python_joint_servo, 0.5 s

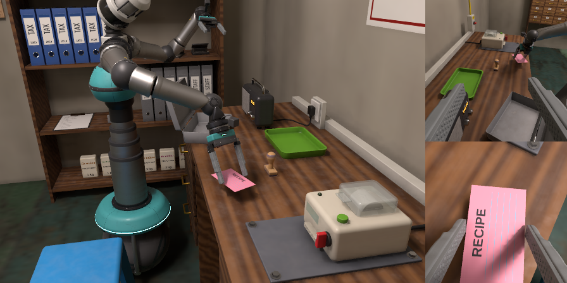R joints 93 85 -115 80 -117 58 76, 365 -625 60, 19 -46 -87, -92 -38 0, 76. L joints 61 39 -13 89 -66 89 -28, 447 115 404, 13 -95 -29, -98 -17 13, 80. Torso joints 179. Camera 149 -1579 588, 15 91 -39, 99 -17 -2
right.servo_j([1.625, 1.477, -2.000, 1.394, -2.045, 1.011, 1.331])
right.gripper.move(0.076)
left.servo_j([1.063, 0.683, -0.231, 1.548, -1.151, 1.559, -0.490])
left.gripper.move(0.080)
torso.move(0.179)

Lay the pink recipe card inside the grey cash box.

right.servo_j([1.696, 1.586, -1.907, 1.627, -2.058, 1.100, 1.111])
right.gripper.move(0.073)
